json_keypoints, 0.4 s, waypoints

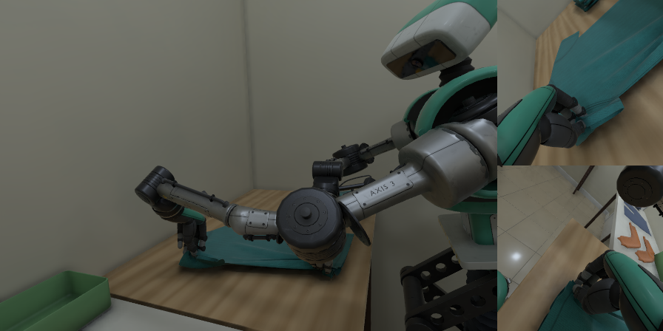R 317 120 831, 0 3 -100, 0 100 3, 0, tips 18 49 120, 18 61 126, 4 53 124, -12 51 122, -28 53 109. L 624 186 845, 5 -1 -100, -2 100 -2, 0, tips 15 -50 120, 24 -58 126, 3 -56 126, -12 -49 122, -28 -51 109. Base. Camera 205 773 1160, 40 -90 -15, -92 -40 -6
{"right": {"points": [316.3, 116.6, 951.0, 316.6, 110.4, 830.8, 316.5, 130.4, 831.4], "thumb": [18.2, 49.1, 119.8], "index": [18.0, 61.5, 126.3], "middle": [3.5, 52.9, 123.7], "ring": [-12.1, 51.3, 122.1], "little": [-27.8, 53.2, 109.2]}, "left": {"points": [618.0, 187.3, 964.6, 623.5, 195.5, 844.6, 623.9, 175.5, 844.9], "thumb": [14.6, -49.6, 120.3], "index": [23.8, -58.0, 126.3], "middle": [2.5, -55.6, 125.8], "ring": [-12.1, -49.3, 121.7], "little": [-28.0, -51.0, 109.0]}, "base": [0.0, 0.0, 0.000]}

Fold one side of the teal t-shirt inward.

{"right": {"points": [316.0, 113.2, 969.9, 315.2, 110.2, 849.5, 315.2, 130.2, 850.7], "thumb": [20.1, 72.7, 105.7], "index": [19.2, 35.4, 116.0], "middle": [4.8, 45.0, 120.4], "ring": [-12.1, 50.3, 122.1], "little": [-27.8, 52.2, 109.2]}, "left": {"points": [615.3, 163.5, 993.9, 621.6, 175.4, 874.2, 621.9, 155.4, 873.9], "thumb": [19.6, -74.6, 104.9], "index": [19.7, -34.3, 115.9], "middle": [4.7, -44.5, 120.2], "ring": [-12.1, -49.2, 121.7], "little": [-27.9, -51.0, 109.0]}, "base": [-0.2, 0.0, 0.000]}
